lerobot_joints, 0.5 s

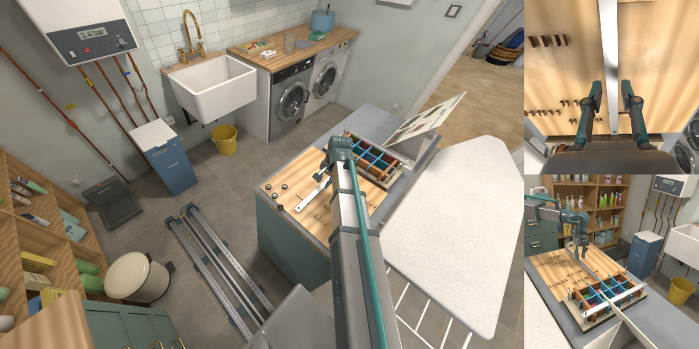R joints -38 91 95 96 0 -91 39, 559 405 903, 0 0 -100, 0 100 0, 31. Torso joints 630. Base. Camera 6 225 1613, 42 45 -79, 73 -68 0
{"j1.pos": -38.5, "j2.pos": 91.0, "j3.pos": 95.0, "j4.pos": 95.7, "j5.pos": 0.0, "j6.pos": -90.9, "j7.pos": 38.7, "grip.pos": 32, "t1.pos": 630.0, "forward.pos": 0.0, "left.pos": 0.0, "turn_left.pos": 0.0}

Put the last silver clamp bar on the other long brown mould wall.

{"j1.pos": -38.5, "j2.pos": 89.4, "j3.pos": 95.6, "j4.pos": 96.2, "j5.pos": 0.1, "j6.pos": -89.4, "j7.pos": 38.2, "grip.pos": 32, "t1.pos": 630.0, "forward.pos": 0.0, "left.pos": 0.0, "turn_left.pos": 0.0}
